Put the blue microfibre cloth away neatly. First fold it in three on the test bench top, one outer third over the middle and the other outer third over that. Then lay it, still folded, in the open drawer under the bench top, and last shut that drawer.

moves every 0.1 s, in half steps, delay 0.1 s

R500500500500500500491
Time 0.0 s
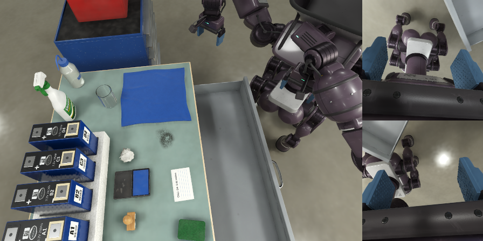C560 R526677455500600501424500565094e551636539 L601677377500600500424500565094e641670311

R490510501500508500500e494506502
R474524502498522498481e482518503
R464536501496530498500e476526504
R462540501496532498480e476526504
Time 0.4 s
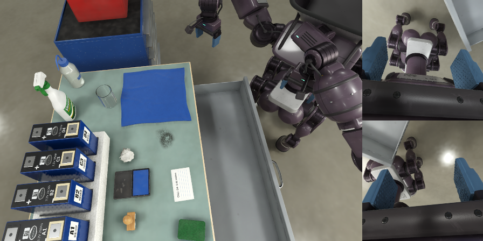C560 R521682456501600499433502574075e547640539 L601677377500600500424500565094e641670311

R462538501496534500500e478524504
R460538501496534500490e478526502
R458538499494534498500e478526500
R458538499496534498491e478524500
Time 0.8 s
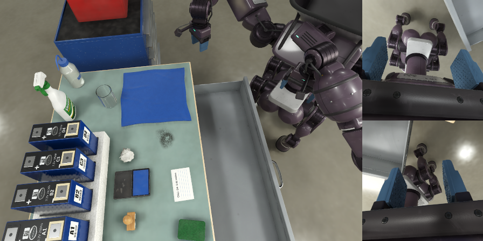C560 R513690456502600495454505589055e542645540 L601677377500600500424500565094e641670311

R460538501496534500500e484516501
R462540503496534500490e490506497
R462542503496534498500
R464544501496534498500
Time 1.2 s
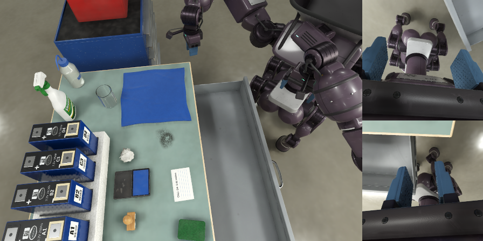C560 R503700456502600492482509598035e539647539 L601677377500600500424500565094e641670311

R464550501496526500500
R464556501498512500500
R466558499
R472554500500500500503
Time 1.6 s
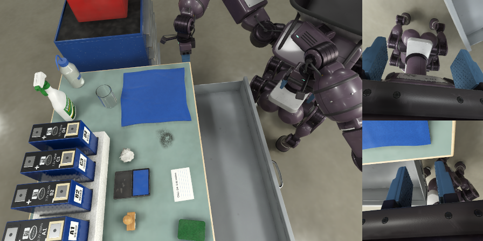C560 R496713456502600490491510599035e536647536 L601677377500600500424500565094e641670311

R482536501
R492514501
R498502500500500502496
R502500500
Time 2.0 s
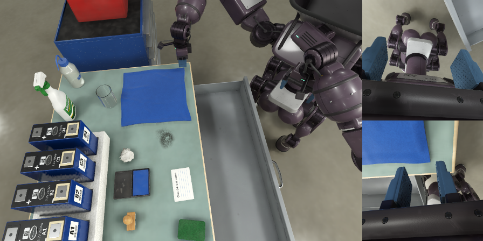C560 R494716456501599490491510599038e534648535 L601677377500600500424500565094e641670311

hold
R500500500500500500506
hold
hold
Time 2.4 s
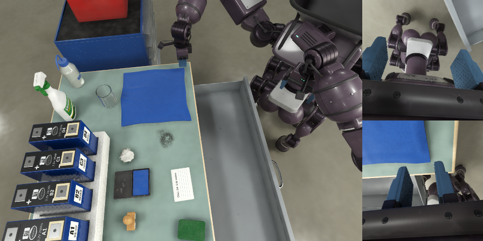C560 R494716456501599490491510599034e534648535 L601677377500600500424500565094e641670311

R498502500
R492516497500496500500
R484532495500494500500
R487538493
R494534496
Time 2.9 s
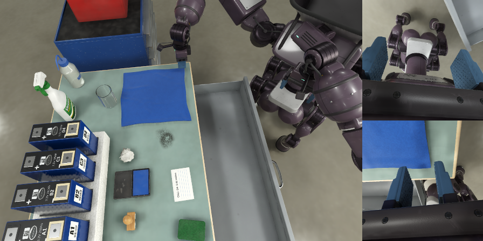C560 R492720456502599490488510599034e531649533 L601677377500600500424500565094e641670311

R500520498
R500508500
hold
hold
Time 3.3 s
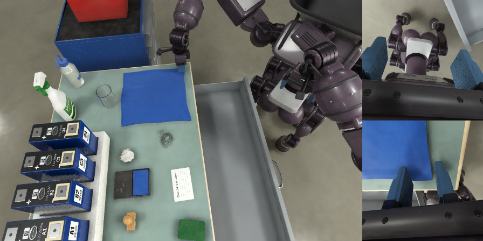C560 R491724455502599490488510599034e530650532 L601677377500600500424500565094e641670311

hold
R500502500
R500506500
R500508500
R500506500
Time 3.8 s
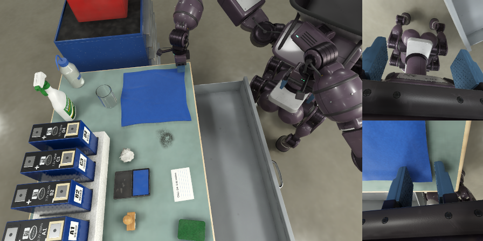C560 R491725455501599490488510599034e530650532 L601677377500600500424500565094e641670311

R500506500
R500508500
R500508502
R500506502
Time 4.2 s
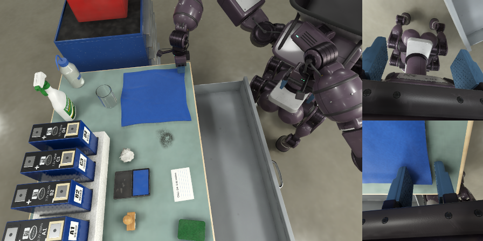C560 R491727455501599490488510599034e529650532 L601677377500600500424500565094e641670311

R502508502e498508502
R502510500
R500500500e500496498
hold
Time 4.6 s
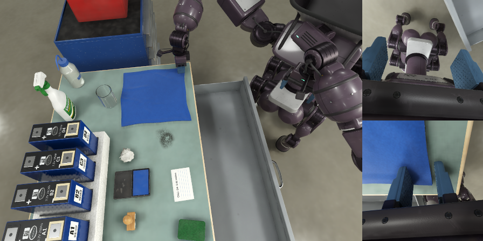C560 R491727455502600490488510599034e529650532 L601677377500600500424500565094e642670311

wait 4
R502502500
R502504500500500500466
hold
hold
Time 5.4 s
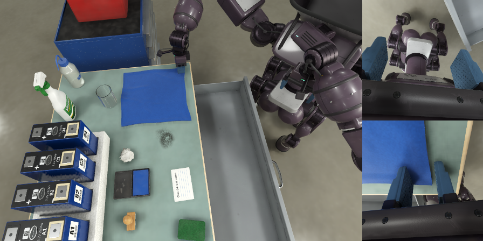C560 R491727455501599490488510599034e529650532 L601677377500600500424500565094e642670311

hold
hold
hold
hold
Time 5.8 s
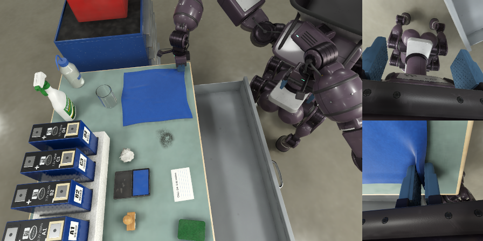C560 R492726455501599490488510599006e529650532 L601677377500600500424500565094e642670311

hold
hold
hold
R500482494504500500500
R501456484510500501500
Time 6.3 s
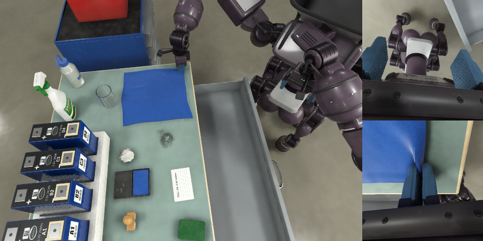C560 R492725455502600491488509599004e529650532 L601677377500600500424500565094e642670311

R502440470514500501500
R505438458518500501500
R507446442524500502500
R510456427528502502500
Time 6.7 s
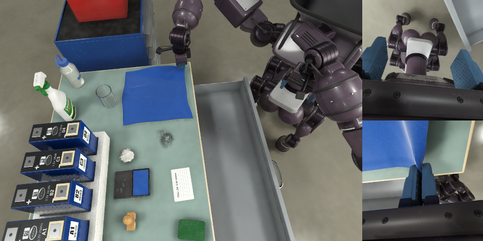C560 R493712446500600504488496599004e522654525 L601677377500600500424500565094e642669311

R508474418532502503500
R508492418532502503500
R508510426528500504500
R507520438524500504500e453566406
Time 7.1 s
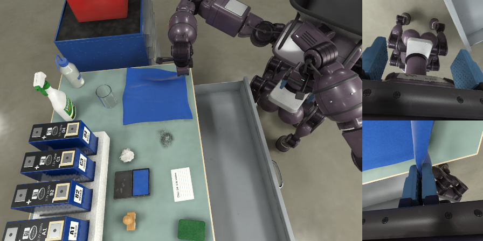C560 R495710428498596527490472596004e504673504 L601677377500600500424500565094e641670311

R506526446522500502500e469540415
R506536450518500501500e478524422
R504548452516500503500e485512435
R503548462512500503500e490508447
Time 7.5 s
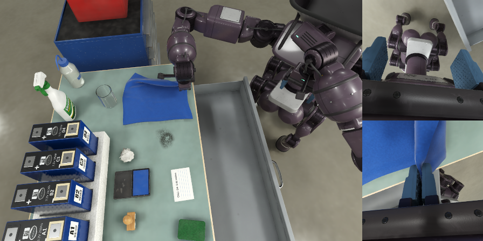C560 R496717418497592539490461592004e498679487 L601677377500600500424500565094e641670311

R504538474508500501530e495504463
R501526486
hold
hold
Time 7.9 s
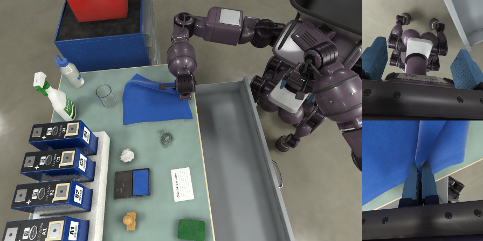C560 R496723414497590542491457590013e498680482 L601677377500600500424500565094e642670311

hold
hold
R500500500
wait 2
R498472494494508502500e502480502
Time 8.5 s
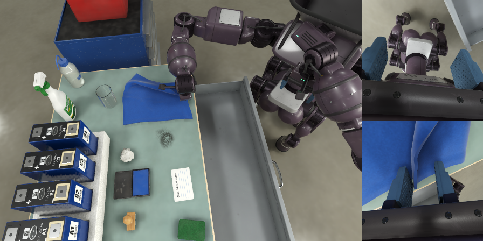C560 R496723414497591542491458590034e498680482 L601677377500600500424500565094e642670311

R493446491488516503500e504468506
R476442502484522505500e506472523
R453458516480526504500e509478541
R429476535478528504500
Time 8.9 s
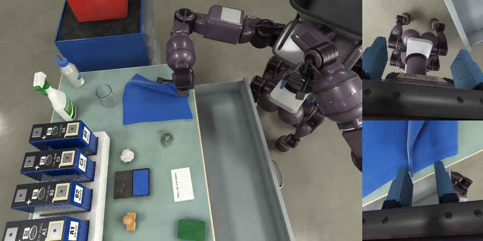C560 R490712415500595531506469595034e499674487 L601677377500600500424500565094e641670311

R418490548477530506500
R414498551477530506500
R414498551477528506500
R414498549477528506500
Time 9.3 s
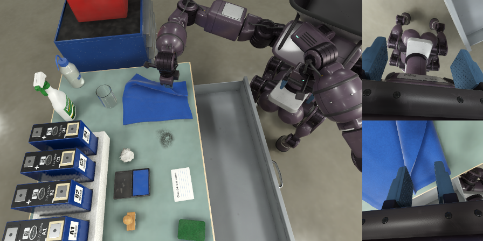C560 R474711424502599517526483595034e503671500 L601677377500600500424500565094e641670311

R414498549477530508500
R414496549477530508500
R414498551477528506500
R412504551482522505500
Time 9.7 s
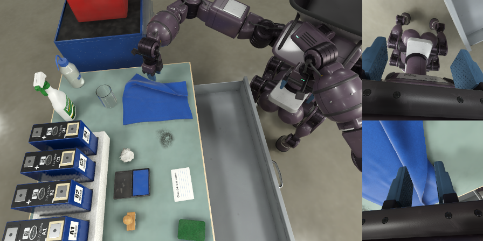C560 R453710437498600498549503587034e506669508 L601677377500600500424500565094e641670311

R412510549488516505500
R424514542494510504500
R443514534
R471510518
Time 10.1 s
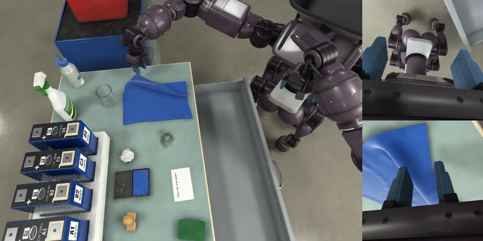C560 R437712446496600492556510582034e505670507 L601677377500600500424500565094e641670311

R492504505
hold
hold
hold
hold
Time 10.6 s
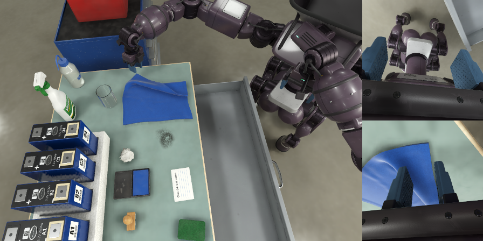C560 R436713447495600492556509582034e505670506 L601677377500600500424500565094e641670311

R500500498
hold
R500500498
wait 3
R500528500
R498554498500498500500
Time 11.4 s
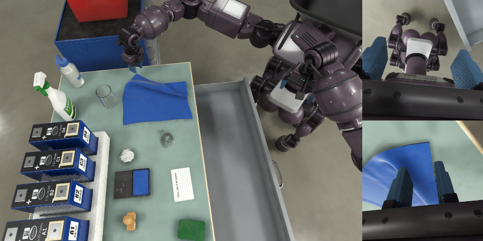C560 R436713447495600492556510582034e505671506 L601677377500600500424500565094e641670311

R498562498
R500554498
R500536500
R500518502
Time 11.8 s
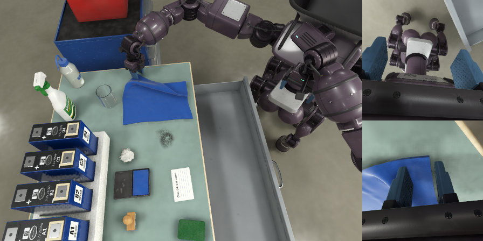C560 R436726446495600492555509583034e504673506 L601677377500600500424500565094e641670311

hold
R500502500
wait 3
R500504500
hold
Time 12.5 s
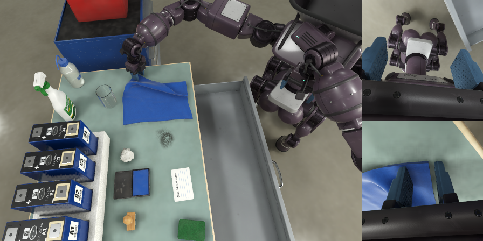C560 R436727447495600492555509583034e504673506 L601677377500600500424500565094e641670311

R498506500
R498506500500500500466
hold
hold
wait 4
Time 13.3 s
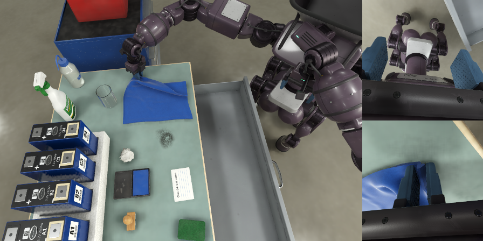C560 R436727446495600492555510583006e504673506 L601677377500600500424500565094e641670311

hold
hold
hold
R498478494506494500500
R497454486510488501500
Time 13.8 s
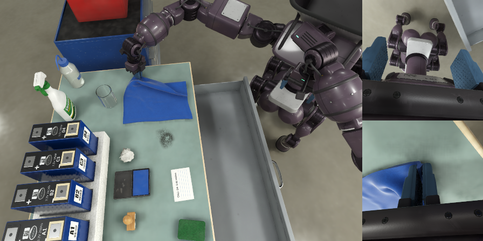C560 R435725446495600493554509584005e504673505 L601677377500600500424500565094e641670311

R494442473516482501500
R491440465520478504500
R488448453522476504500
R488460447524472504500
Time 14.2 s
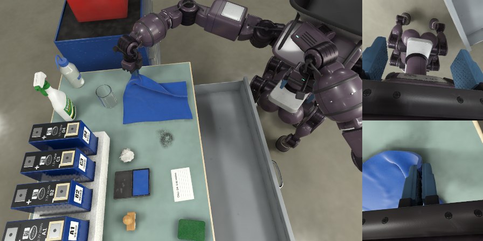C560 R433711437493600507538496593005e500675495 L601677377500600500424500565094e641670311

R488472445526470504500
R486482445526472504500
R484494445526472506500
R484504447526470506500
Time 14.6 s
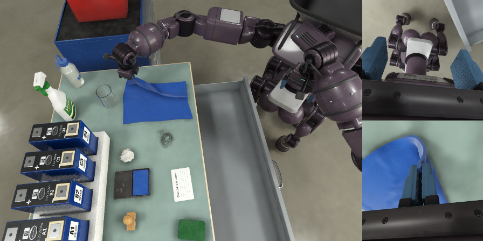C560 R430708427488597521520482596005e497677477 L601677377500600500424500565094e641670311

R486516449526470504500
R488526451524472504500
R488536453522476506500
R487542459520478506500
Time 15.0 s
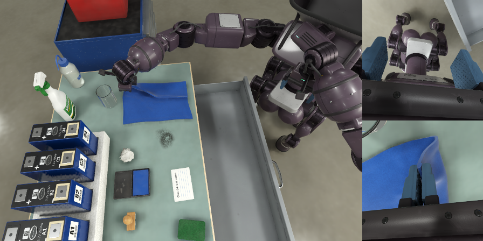C560 R428713416479591535501465594004e497680463 L601677377500600500424500565094e641670311

R491548465514482503500
R494546473510488501530
R497530486506494500500
hold
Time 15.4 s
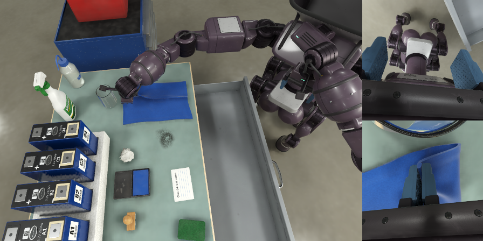C560 R426722410474588540493457590004e498684455 L601677377500600500424500565094e641670311

hold
hold
hold
hold
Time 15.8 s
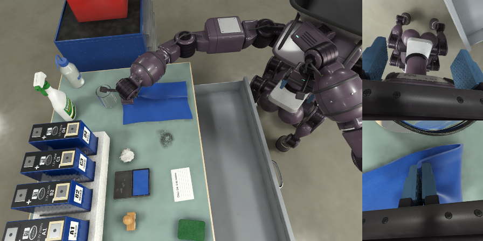C560 R426722410474588540493457590004e498684455 L601677377500600500424500565094e641670311

R500500500
hold
hold
hold
hold
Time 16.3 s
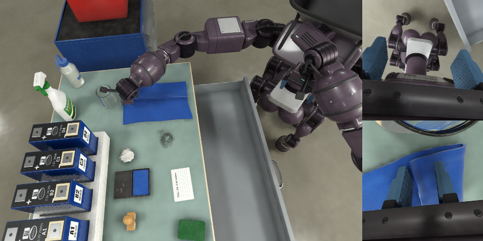C560 R426722410474588540493457590034e498684455 L601677377500600500424500565094e641670311

R502478496498498500500
R505456488494498500500
R508448475488498501500
R509456461484496501500
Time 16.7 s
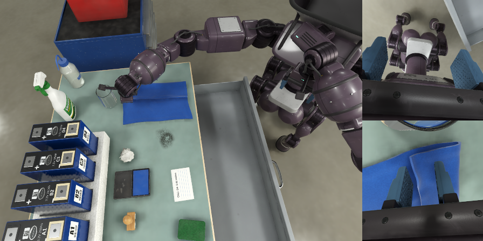C560 R427714407473590535492462592034e498681455 L601677377500600500424500565094e641670311

R506472448478494502500
R503484440472492504500
R501490438470492504500
R501496434472492502500
